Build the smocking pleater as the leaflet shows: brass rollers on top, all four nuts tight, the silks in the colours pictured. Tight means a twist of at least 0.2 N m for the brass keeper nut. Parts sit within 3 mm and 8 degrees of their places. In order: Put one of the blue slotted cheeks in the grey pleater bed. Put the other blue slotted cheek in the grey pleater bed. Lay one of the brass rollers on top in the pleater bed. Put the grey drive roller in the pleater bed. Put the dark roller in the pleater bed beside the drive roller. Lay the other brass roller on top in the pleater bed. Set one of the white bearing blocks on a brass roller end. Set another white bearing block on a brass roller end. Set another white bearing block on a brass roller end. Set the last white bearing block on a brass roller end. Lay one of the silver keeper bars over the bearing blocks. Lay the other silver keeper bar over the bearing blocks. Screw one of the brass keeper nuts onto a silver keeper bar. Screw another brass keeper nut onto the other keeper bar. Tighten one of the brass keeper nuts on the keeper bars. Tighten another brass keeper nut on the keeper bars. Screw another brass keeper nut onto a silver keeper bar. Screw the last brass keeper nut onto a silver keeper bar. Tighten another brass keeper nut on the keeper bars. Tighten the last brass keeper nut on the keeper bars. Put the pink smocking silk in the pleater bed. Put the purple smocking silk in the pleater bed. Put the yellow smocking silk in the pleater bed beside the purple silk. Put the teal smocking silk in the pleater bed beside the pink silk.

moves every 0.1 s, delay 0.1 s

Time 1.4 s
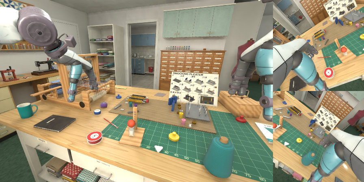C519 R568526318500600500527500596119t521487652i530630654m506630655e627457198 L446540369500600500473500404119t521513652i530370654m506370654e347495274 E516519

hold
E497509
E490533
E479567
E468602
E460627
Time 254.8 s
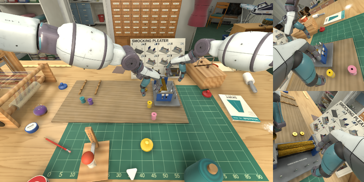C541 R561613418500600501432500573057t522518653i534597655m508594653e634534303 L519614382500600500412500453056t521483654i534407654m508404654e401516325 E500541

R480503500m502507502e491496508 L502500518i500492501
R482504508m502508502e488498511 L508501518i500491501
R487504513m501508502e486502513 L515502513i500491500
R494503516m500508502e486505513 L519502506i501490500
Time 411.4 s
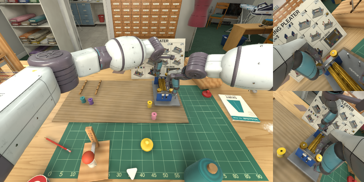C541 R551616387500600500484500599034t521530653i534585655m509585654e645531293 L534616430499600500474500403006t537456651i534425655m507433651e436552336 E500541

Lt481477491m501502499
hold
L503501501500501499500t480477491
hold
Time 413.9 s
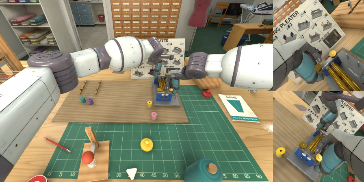C541 R551616387500600500484500599034t521530653i534585655m509585654e644531293 L535616430500600500472500404034t522469653i533415655m509414655e435552335 E500541

R515471491 L507472500500495500500
R529475483e522493470 L514477499500491500500
R543486476e529498458 L521490498500486500500
R550496472e532505451 L526503498500483501500
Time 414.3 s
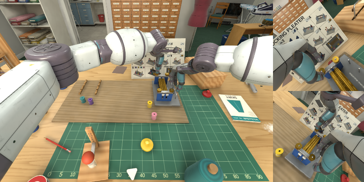C541 R557605384501600500484500599034t521530653i534585655m509585654e650527286 L537606431500600501479501402034t522469653i533415655m509414655e438546336 E500541

R553498472e530507448 L527506499500481501500
R549500472e528510447 L525508499500482501500
R545496475e523508450 L522504500501484500500
R536499478 L517505499501488501500
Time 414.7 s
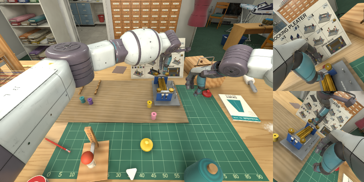C541 R577604373500600500484500599034t521530653i534585655m509585654e661530265 L546607430500600500503500400034t522469653i533415655m509415655e452546336 E500541

R526500484 L512507499500491501500
R516498493 L508501501500494500500
R507500498 L503501501500497500500
hold
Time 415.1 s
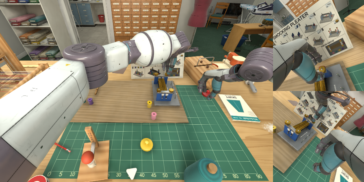C541 R589603366500600500484500599034t521530653i534585655m509585654e667533252 L552608430500600500517500401034t522469653i533415655m509415655e462546335 E500541

R499500500500500500500
hold
hold
hold
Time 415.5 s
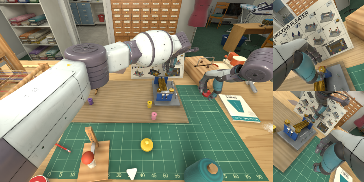C541 R589603366500600500484500599034t521530653i534585655m509585654e667533252 L552609430500600500518500402034t522469653i533415655m509415655e463547335 E500541

hold
hold
hold
R499499500
hold
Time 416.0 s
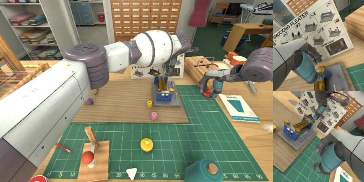C541 R589603366500600500484500599034t521530653i534585655m509585654e667533252 L552609430500600500518500402034t522469653i533415655m509415655e463547335 E500541

hold
hold
L500506500
L499512501
L499515500
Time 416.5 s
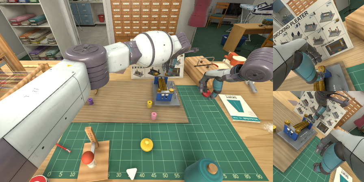C541 R589603366500600500484500599034t521530653i534585655m509585654e667533252 L552610430500600500518500402034t522469653i533415655m509415655e463547335 E500541

L500512500
R500500500 L500509500
L500507500
L500504500
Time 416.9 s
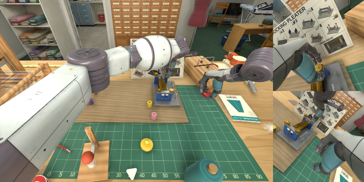C541 R589603366500600500484500599034t521530653i534585655m509585654e667533252 L552615430500600500518500402034t522469653i533415655m509415655e464550335 E500541

hold
hold
Lt500496500i500505500m500504500
Lt500495500i500506500m500505500
Lt500495500i500506500m500505500
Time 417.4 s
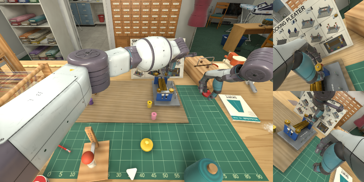C541 R589603366500600500484500599034t521530653i534585655m509585654e667533252 L552616430500600500518500402030t522467653i534417655m509416655e464551335 E500541

Lt500499500i500506500m500505500
Lt500501500i500506500m500505500
Li500507500m500505500
Li500506500m500505500
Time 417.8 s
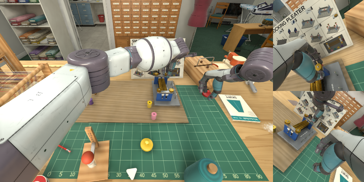C541 R589603366500600500484500599034t521530653i534585655m509585654e667533252 L552616430500600500518500402022t522466654i534424655m509423655e464551335 E500541

Li500501499m500505500
L500500499500505500500t500493499i499505498m500502499e494497501
L500500499500515500500t501482496i498509497m500506497e485498503
L500500499500522500500t502472491i498515495m499510494
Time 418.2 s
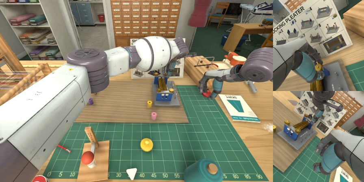C541 R589603366500600500484500599034t521530653i534585655m509585654e667533252 L552616430499600500513500401019t522466654i534426655m509426655e463550335 E500541

L499500500500525500500t502471490i497517494m499512494
L500500500499525499500t502471490i497519493m499512494
L500499500499525499500e481503501
L500499500500525499500t501473491i496519493m500510496
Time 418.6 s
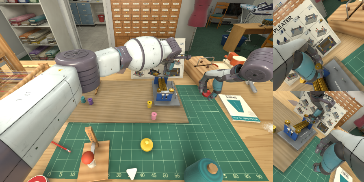C541 R589603366500600500484500599034t521530653i534585655m509585654e667533252 L552616430499600500479500402013t523462653i535427655m508429653e455551336 E500541

L500499500500525499500t499476492i496517494m500509497
L500499500499525499500t500476492i496516494
L500500500499525499500t498475491i496518493m500508497
L500500500500520500500m500506497
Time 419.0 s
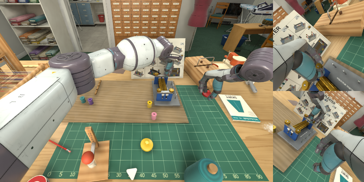C541 R589603366500600500484500599034t521530653i534585655m509585654e667533252 L552616430499600500447500415010t527460653i535427655m508432652e450553336 E500541

L501500499500511500500t494475491e499501500
Lt491476491m500503498
hold
Lt489476491
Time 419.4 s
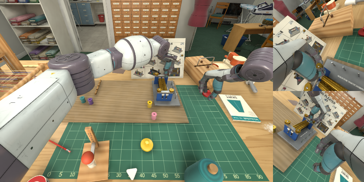C541 R589603366500600500484500599034t521530653i534585655m509585654e667533252 L552615430500600500437500423011t530461653i535426656m508433652e449554336 E500541

L501500499t492482494i497516495m500502499
Lt497494499i499505499m500501500
Lt501500500i499500500m501500500
Lt500501500i499500500m500499500
Li500500499
Li500500499m500498499
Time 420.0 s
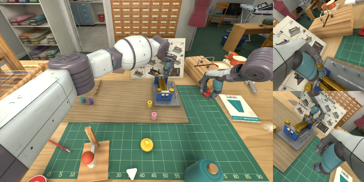C541 R589603366500600500484500599034t521530653i534585655m509585654e667533252 L552615430500600500436500423015t531463653i535423656m508433652e449554335 E500541

Lt499502499i500498499m500496500
Lt496506500i499493499m501488501
Lt492511500i500488499m501482502
Lt493507500i499492499m502481501
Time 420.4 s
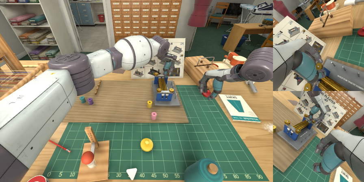C541 R589603366500600500484500599034t521530653i534585655m509585654e667533252 L552615430500600500436500423020t530465653i535421655m508428652e449554335 E500541

Lt495502500i499498500m501492501
Lt498498500m500500501
Lt499497500
Lt499498500
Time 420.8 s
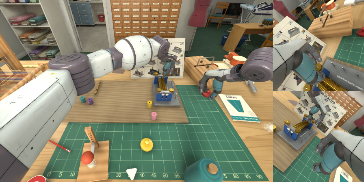C541 R589603366500600500484500599034t521530653i534585655m509585654e667533252 L552615430499600500436500423036t522471653i534414655m509413654e449554336 E500541

R502500500 L500498500m500501500
R509500500 L500491500
R517501500 L500481498
R527501499 L500473493500496500500
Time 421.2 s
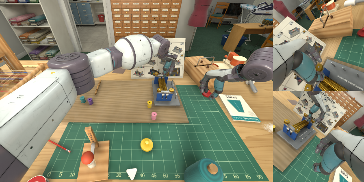C541 R591603365500600500484500599034t521530653i534585655m509585654e667533251 L552613430499600500436500423034t522469653i534415655m509415654e449554335 E500541

R531500499 L500472485500492500500
R528500499 L500480477500487500500
R520500499 L499492470500483500500e482485500
R511501500 L499499468500481500500e485487500
